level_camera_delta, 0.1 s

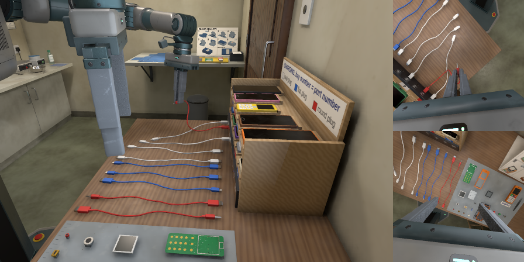R -124 163 346, 0 100 0, 18 0 -98, 128. L -68 299 861, -10 99 -11, -77 0 64, 8. Camera 416, 0 45 89, 100 0 0

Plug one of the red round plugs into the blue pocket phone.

R500500500500500500500 L517493498500473500492
